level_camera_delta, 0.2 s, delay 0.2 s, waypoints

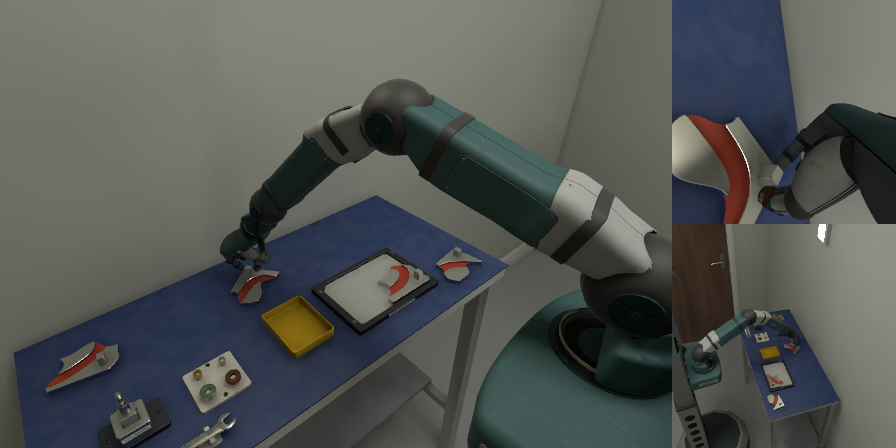R -233 607 767, 13 94 31, -98 7 20, 13, tips 15 26 124, 15 64 125, 6 44 74. Camera 643, -2 54 84, 100 4 0

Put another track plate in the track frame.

R500503500501499500492t500508500i500499500m500500500
